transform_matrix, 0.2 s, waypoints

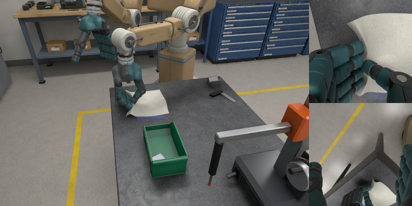R 552 -154 166, 25 4 -97, -97 8 -24, 156, tips 0 -96 181, 43 93 184, 14 93 184, -14 93 184, -43 93 184. L 591 74 28, 0 1 -100, -68 73 1, 0, tips 0 16 179, 43 -5 182, 14 -5 182, -14 -5 182, -43 -5 182. Camera 1186 593 559, -69 -45 -57, -55 84 0
right matrix: -0.068 -0.967 0.247 0.552 -0.996 0.080 0.042 -0.154 -0.060 -0.243 -0.968 0.166; gripper: 0.156; thumb: 0.000 -0.096 0.181; index: 0.043 0.093 0.184; middle: 0.014 0.093 0.184; ring: -0.014 0.093 0.184; little: -0.043 0.093 0.184
left matrix: -0.730 -0.683 -0.004 0.591 -0.683 0.730 0.007 0.074 -0.002 0.008 -1.000 0.028; gripper: 0.000; thumb: 0.000 0.016 0.179; index: 0.043 -0.005 0.182; middle: 0.014 -0.005 0.182; ring: -0.014 -0.005 0.182; little: -0.043 -0.005 0.182

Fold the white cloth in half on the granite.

right matrix: -0.068 -0.967 0.246 0.552 -0.996 0.081 0.043 -0.154 -0.061 -0.242 -0.968 0.166
left matrix: -0.730 -0.683 -0.008 0.589 -0.684 0.730 0.006 0.074 0.002 0.010 -1.000 0.024; thumb: 0.000 -0.004 0.169; index: 0.043 0.003 0.179; middle: 0.014 0.003 0.179; ring: -0.014 0.003 0.179; little: -0.043 0.003 0.179
